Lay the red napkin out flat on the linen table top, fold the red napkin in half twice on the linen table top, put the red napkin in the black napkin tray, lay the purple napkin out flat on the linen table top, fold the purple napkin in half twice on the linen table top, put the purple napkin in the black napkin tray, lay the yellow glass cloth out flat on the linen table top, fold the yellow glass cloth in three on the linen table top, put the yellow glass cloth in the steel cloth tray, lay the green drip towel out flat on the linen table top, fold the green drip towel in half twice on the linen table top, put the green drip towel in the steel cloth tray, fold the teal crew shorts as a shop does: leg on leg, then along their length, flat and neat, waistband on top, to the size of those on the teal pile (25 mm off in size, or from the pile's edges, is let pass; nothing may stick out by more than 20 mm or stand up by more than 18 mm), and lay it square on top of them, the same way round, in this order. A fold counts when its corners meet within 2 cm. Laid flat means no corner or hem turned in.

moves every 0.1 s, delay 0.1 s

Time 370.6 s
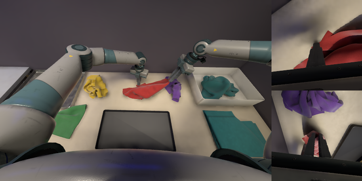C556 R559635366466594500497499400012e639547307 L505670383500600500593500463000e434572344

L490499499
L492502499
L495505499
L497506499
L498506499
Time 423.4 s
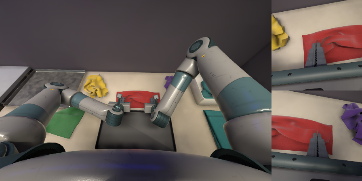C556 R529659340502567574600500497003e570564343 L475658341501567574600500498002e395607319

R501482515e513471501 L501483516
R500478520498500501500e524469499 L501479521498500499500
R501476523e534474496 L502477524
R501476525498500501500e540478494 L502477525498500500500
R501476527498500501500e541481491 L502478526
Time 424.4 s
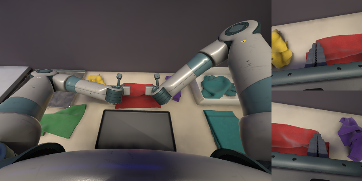C556 R529642361502571570600501497003e594548338 L475643362502570572600500498002e391590327

R502489532498499500500 L501489532
R501495533 L501495532501500500500
R501499532498500501500 L501500533502500500500
R501504525 L501504525503500500500e501497501
R500509508500500500500 L501509508504500500500
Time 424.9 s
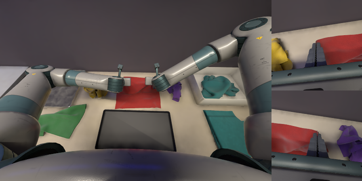C556 R529640373501573569600501497003e598545336 L476641374501569572600500498002e391587328

R500514490502500500500 L500514490505500500500
R499517477503500500500 L500517477506500499500
R499517471503500500500 L500517472506500499500
R499517470503500500500 L499517470506500500500e502523491
R499518470503500500500 L499518471505500500500
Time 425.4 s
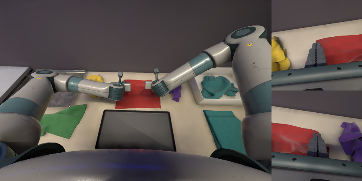C556 R529647368501571570600501497003e598551337 L476647370502564577600499498002e391593326

R499519470503500500500e489527503 L499518471505500500500
R499519471503500499500e485524504 L500518471506500500500
R498519471503500499500e470512509 L500519471506500500500
R499518473e453494514 L499518473507500500500
R499515478502500500500e446485515 L499516477506500500500
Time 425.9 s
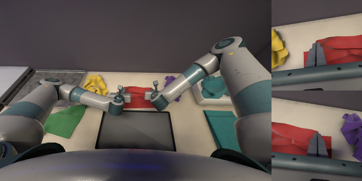C556 R529655356501568573600501498003e592561338 L475655358502557582600500498002e392602321

R501510484e452484511 L499511483
L500506490
L501502495501500500500
R501500498500501500500
hold
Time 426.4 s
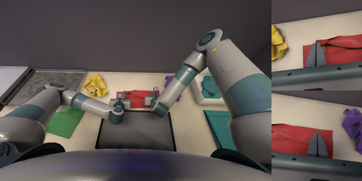C556 R529658352501567574600501498003e576557342 L475659353502553585600500498002e394608318

L500499499
hold
hold
R501493501499500500500e509496498 L500492501497500500500
R501485504498500500500e522493496 L500484504493500500500
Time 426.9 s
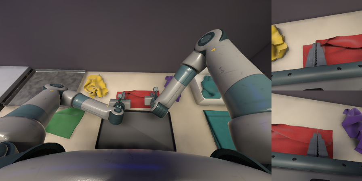C556 R529658352502567574600501497003e576557342 L475659353502553585600500498002e394608318

R501475509496500500500e538487493 L500473510487500501500
R501468514495499500500e546483490 L500467514483500501500
R501464521493499501500e551480486 L501463521481500501500e495471514
R502464526492500501500e549479484 L501464525482500500500e493453519
R502466532491500501500 L501467530484500500500
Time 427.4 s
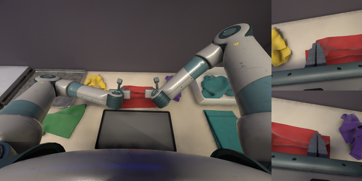C556 R529646358502573568600500497003e593549338 L475646360501571570600500498002e391595324

R502470535490500501500 L501470535486500500500
R502478540488499501500 L501478539486500500500
R502486542486500501500 L501486542486500500500
R502495544484500501500 L502495544484500500500e506475511
R501503545483500501500 L502502544483500500500
